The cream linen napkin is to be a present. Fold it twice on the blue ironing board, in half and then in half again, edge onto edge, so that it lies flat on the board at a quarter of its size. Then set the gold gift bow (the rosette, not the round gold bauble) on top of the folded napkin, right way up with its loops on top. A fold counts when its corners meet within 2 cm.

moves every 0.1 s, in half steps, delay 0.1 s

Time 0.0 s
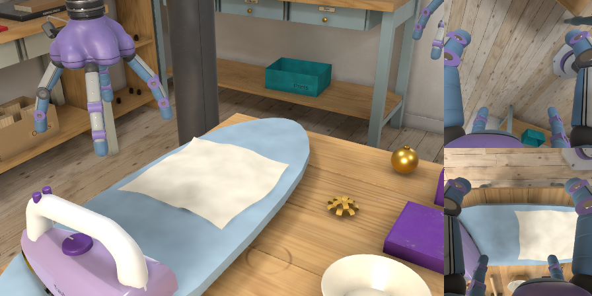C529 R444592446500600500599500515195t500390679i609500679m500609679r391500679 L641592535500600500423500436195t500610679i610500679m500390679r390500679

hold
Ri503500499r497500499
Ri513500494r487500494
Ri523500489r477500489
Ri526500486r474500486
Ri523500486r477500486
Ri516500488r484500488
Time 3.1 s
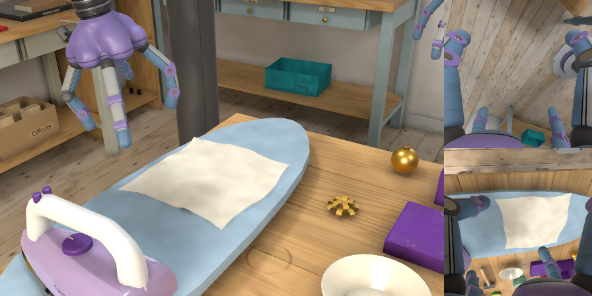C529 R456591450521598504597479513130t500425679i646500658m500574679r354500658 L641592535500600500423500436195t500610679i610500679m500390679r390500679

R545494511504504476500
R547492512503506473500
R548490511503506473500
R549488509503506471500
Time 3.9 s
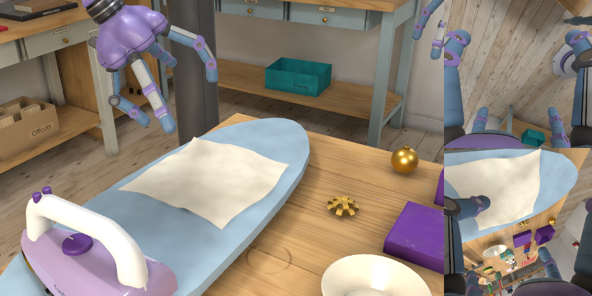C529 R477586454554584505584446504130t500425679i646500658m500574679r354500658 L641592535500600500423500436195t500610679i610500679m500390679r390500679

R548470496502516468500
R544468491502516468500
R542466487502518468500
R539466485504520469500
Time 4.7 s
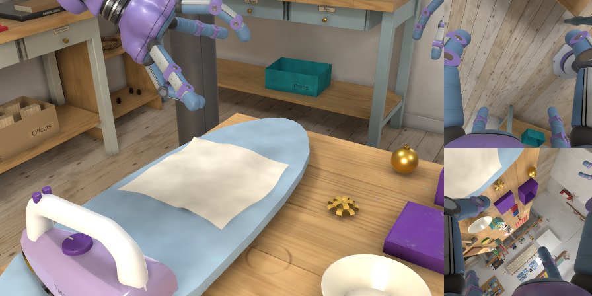C529 R495572449584553489551416483130t500425679i646500658m500574679r354500658 L641592535500600500423500436195t500610679i610500679m500390679r390500679

R514474471508528474500
R507480471510530478500
R503484471511530481500
R497488472512530482500
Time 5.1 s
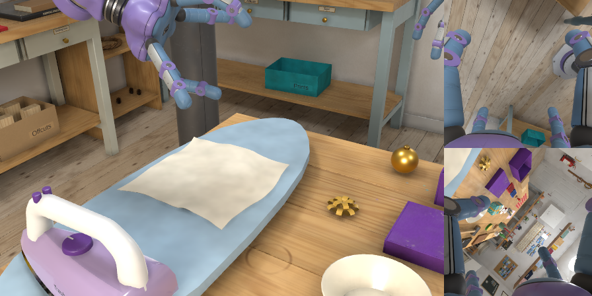C529 R499566442588539474531410469130t500425679i646500658m500574679r354500658 L641592535500600500423500436195t500610679i610500679m500390679r390500679

R493496471516530484500
R491504474517530485500
R488510478518530488500
R486518481520530492500
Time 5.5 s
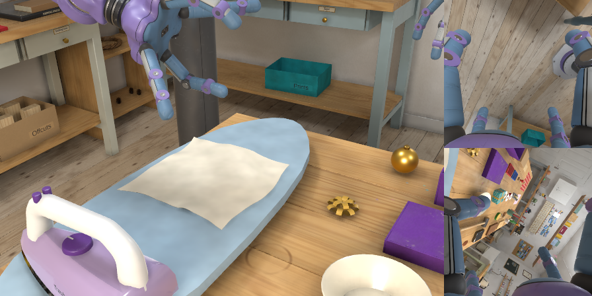C529 R497564435584532457510412453130t500425679i646500658m500574679r354500658 L641592535500600500423500436195t500610679i610500679m500390679r390500679

R482524483519530496500
R477530484516528501500
R474532485512526508500
R475532488508522513500
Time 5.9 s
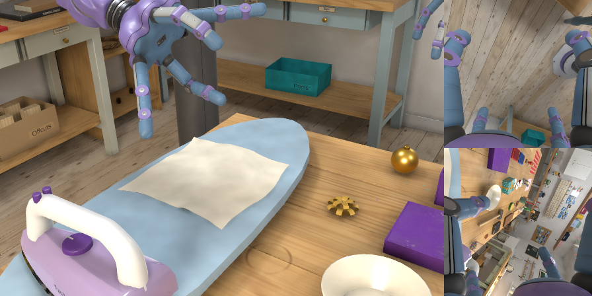C529 R493569432576536446498419442130t500425679i646500658m500574679r354500658 L641592535500600500423500436195t500610679i610500679m500390679r390500679

R476528489503520517500
R477526492502518518500
R481526497503514521500
R482526502504512522500
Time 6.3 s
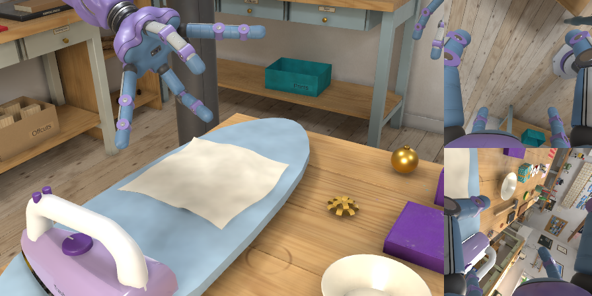C529 R487576429563546437497421439130t500425679i646500658m500574679r354500658 L641592535500600500423500436195t500610679i610500679m500390679r390500679

R483526508506510521500
R487526513507508522500
R491524518507504522500
R494522520508502520500
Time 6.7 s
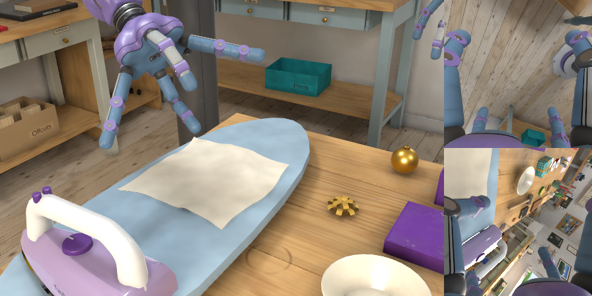C529 R483582431550558435506423436130t500425679i646500658m500574679r354500658 L641592535500600500423500436195t500610679i610500679m500390679r390500679

R494522523510500521500
R497518527510498521500
R502516530508496520500
R502514530508496520500
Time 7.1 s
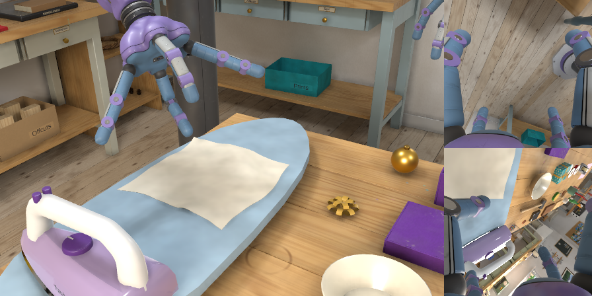C529 R482586435542567439515428432130t500425679i646500658m500574679r354500658 L641592535500600500423500436195t500610679i610500679m500390679r390500679

R504512529508494520500
R506508531508492520500
R507506533507490519500
R508504532508488517500
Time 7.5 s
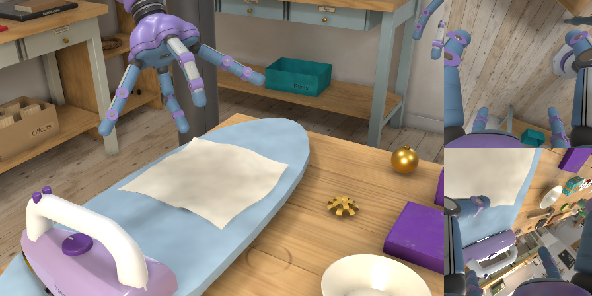C529 R482589443533576445530436429130t500425679i646500658m500574679r354500658 L641592535500600500423500436195t500610679i610500679m500390679r390500679

R508500532506488516500
R507498529506486516500
R508498527504486515500
R509496526504486515500
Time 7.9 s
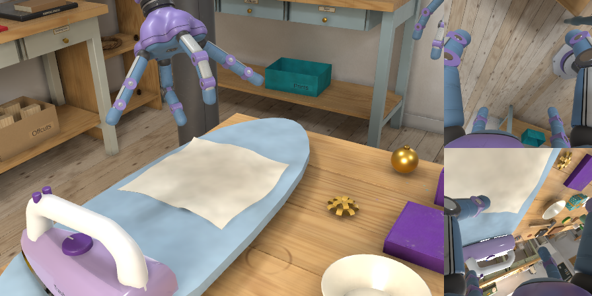C529 R483590449529582450542442430130t500425679i646500658m500574679r354500658 L641592535500600500423500436195t500610679i610500679m500390679r390500679

R509494526503486514500
R509492523503486514500
R507492522501486513500
R507490519501486513500
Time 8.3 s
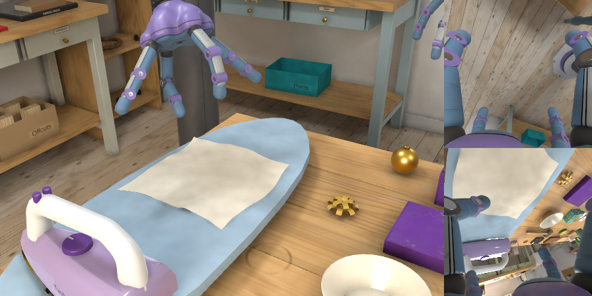C529 R485588455525586455556450434130t500425679i646500658m500574679r354500658 L641592535500600500423500436195t500610679i610500679m500390679r390500679

R508490517501486510500
R507490514501486510500
R507492514501488510500
R506490513499488509500
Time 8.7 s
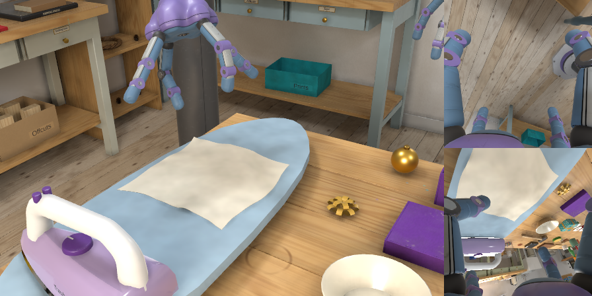C529 R486587458523588457565454440130t500425679i646500658m500574679r354500658 L641592535500600500423500436195t500610679i610500679m500390679r390500679

R507490512499490509500
R503490509500490507500
R504490508498490506500
R503492507499492504500
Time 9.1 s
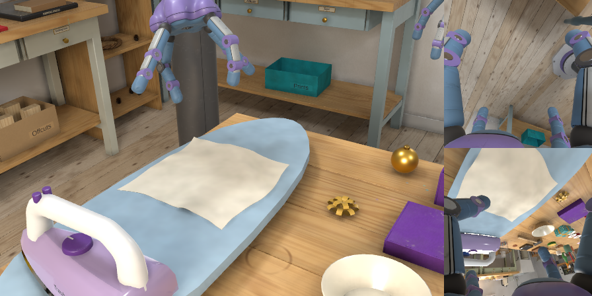C529 R488584461521589459573458446130t500425679i646500658m500574679r354500658 L641592535500600500423500436195t500610679i610500679m500390679r390500679

R504494505499492504500
R504494505499494504500
R502496504498496503500
R502496504499496502500
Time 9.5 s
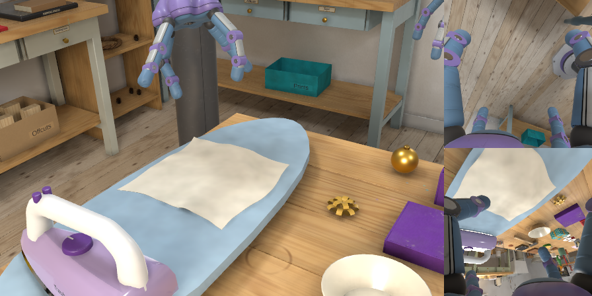C529 R488583462520589459577460450130t500425679i646500658m500574679r354500658 L641592535500600500423500436195t500610679i610500679m500390679r390500679

hold
R500498500
R500498500499500502500
hold
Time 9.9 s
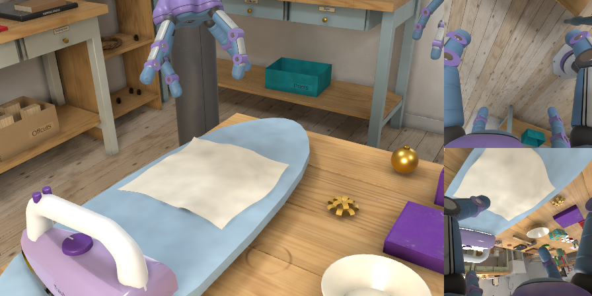C529 R488582462520589459578460452130t500425679i646500658m500574679r354500658 L641592535500600500423500436195t500610679i610500679m500390679r390500679

hold
hold
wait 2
R498500499
R498498496
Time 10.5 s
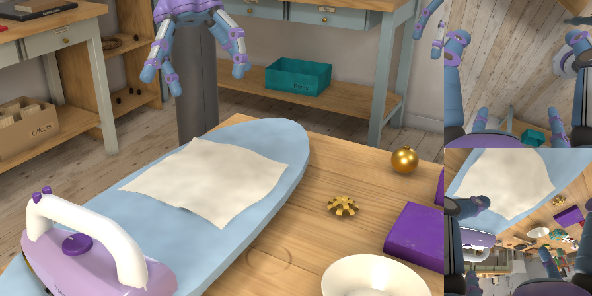C529 R488582462519589459578461452130t500425679i646500658m500574679r354500658 L641592535500600500423500436195t500610679i610500679m500390679r390500679

R496496492
R494496491
R492494490498502499500
R491492489
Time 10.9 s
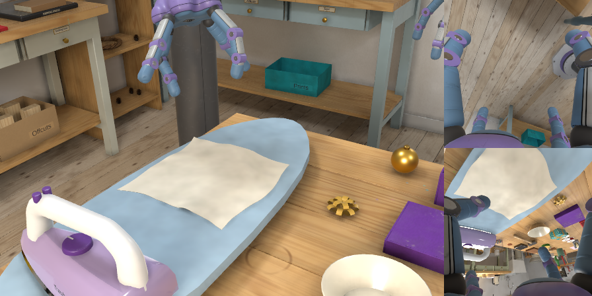C529 R487582461519589459579461452130t500425679i646500658m500574679r354500658 L641592535500600500423500436195t500610679i610500679m500390679r390500679

R489492488496502499500
R486492486
R486492486497502501500
R485492483497504501500
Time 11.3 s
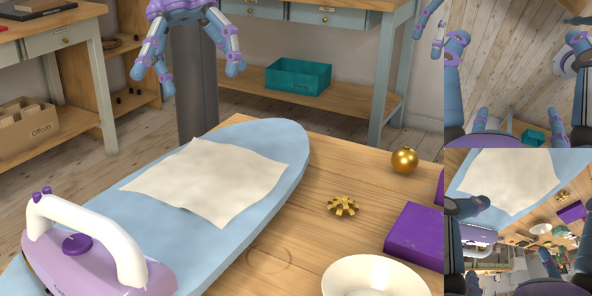C529 R485580458519588456578459452130t500425679i646500658m500574679r354500658 L641592535500600500423500436195t500610679i610500679m500390679r390500679

R483490482496504499500
R480490479
R477490480496502499500
R478492478496504499500
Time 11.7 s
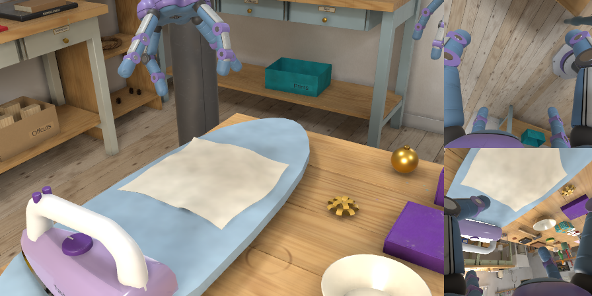C529 R481578454519587454576458451130t500425679i646500658m500574679r354500658 L641592535500600500423500436195t500610679i610500679m500390679r390500679

R479492481496504499500
R477492480496504499500
R475492481497504501500
R475496481497504501500
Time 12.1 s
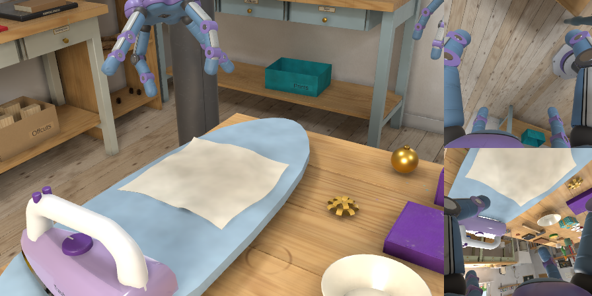C529 R477576450518585451575456451130t500425679i646500658m500574679r354500658 L641592535500600500423500436195t500610679i610500679m500390679r390500679

R475496481496506499500
R473498482
R473498482497504501500
R473502482497504501500
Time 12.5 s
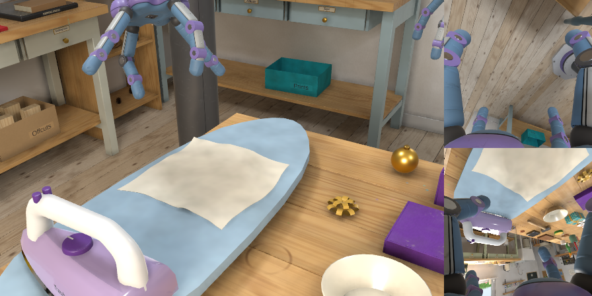C529 R471575446517584449573455449130t500425679i646500658m500574679r354500658 L641592535500600500423500436195t500610679i610500679m500390679r390500679

R475502483497506501500
R476504486
R477506487499504502500
R478510490499504502500
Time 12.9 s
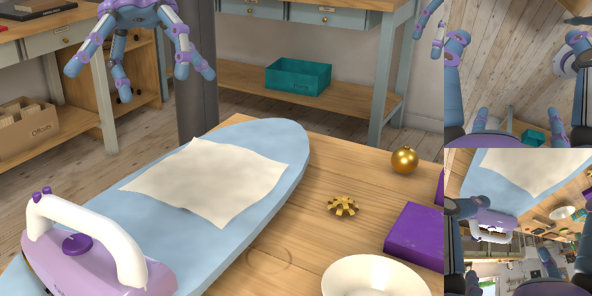C529 R465576442515584448572454448130t500425679i646500658m500574679r354500658 L641592535500600500423500436195t500610679i610500679m500390679r390500679

R479510491499504502500
R483512493500504500500
R486514493500504500500
R489516495
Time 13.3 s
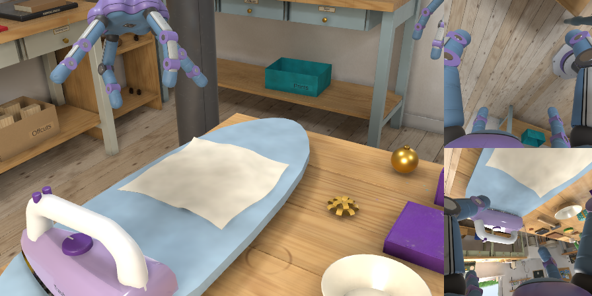C529 R462578441513584447571455446130t500425679i646500658m500574679r354500658 L641592535500600500423500436195t500610679i610500679m500390679r390500679

R489518498502502501500
R491518499502502501500
R496518499502502501500
R501520503502500501500
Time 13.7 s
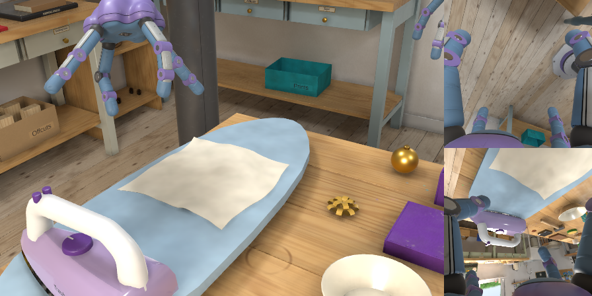C529 R459581440512584448570456445130t500425679i646500658m500574679r354500658 L641592535500600500423500436195t500610679i610500679m500390679r390500679

R502520504503500502500
R508520506
R508520506504498501500
R510518507506498502500
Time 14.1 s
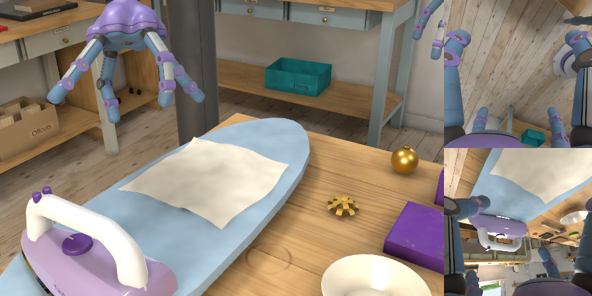C529 R460586441511585449570457444130t500425679i646500658m500574679r354500658 L641592535500600500423500436195t500610679i610500679m500390679r390500679

R514518507506498502500
R518518509504498501500
R519518511504496501500
R519516511504496501500
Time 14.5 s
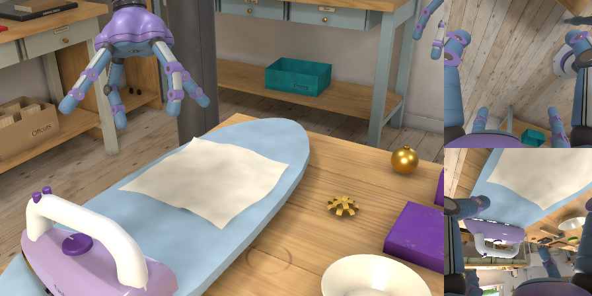C529 R463590442511587452572460443130t500425679i646500658m500574679r354500658 L641592535500600500423500436195t500610679i610500679m500390679r390500679

R522514510504496501500
R524514511504496501500
R523512513504494501500
R525512512504494501500
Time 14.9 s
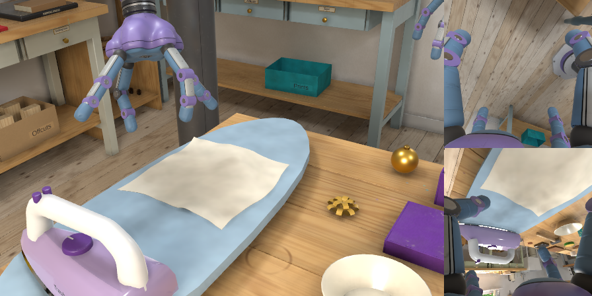C529 R468594445512588455574462444130t500425679i646500658m500574679r354500658 L641592535500600500423500436195t500610679i610500679m500390679r390500679

R525510512504496501500
R525508512504496501500
R524506511504494501500
R522506510
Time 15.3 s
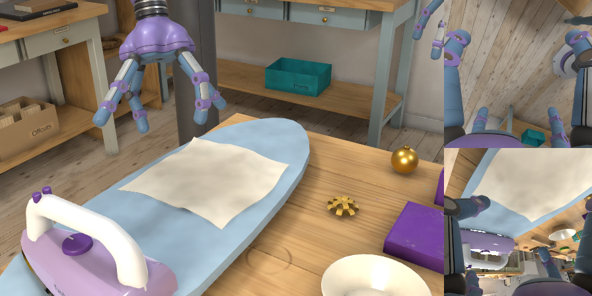C529 R473596448513590458576464446130t500425679i646500658m500574679r354500658 L641592535500600500423500436195t500610679i610500679m500390679r390500679

R522506510502496501500
R522504510502494501500
R521504509503494499500
R519504508503496499500
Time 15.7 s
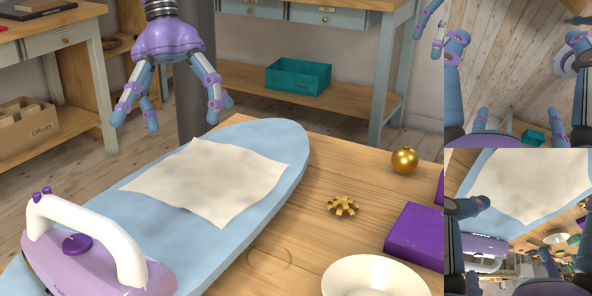C529 R478597450514591460578465448130t500425679i646500658m500574679r354500658 L641592535500600500423500436195t500610679i610500679m500390679r390500679

R518502509
R514502507502496501500
R513502506
R509502504
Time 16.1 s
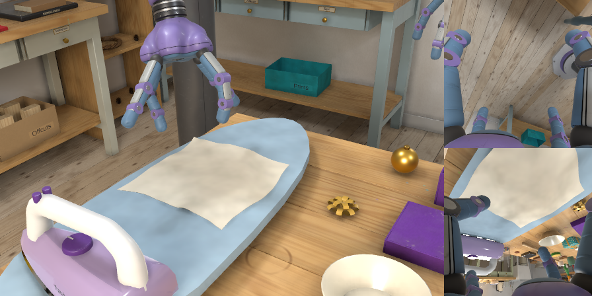C529 R482597451514591462579466449130t500425679i646500658m500574679r354500658 L641592535500600500423500436195t500610679i610500679m500390679r390500679

R508500506501498498500
R505500503
hold
R502500501
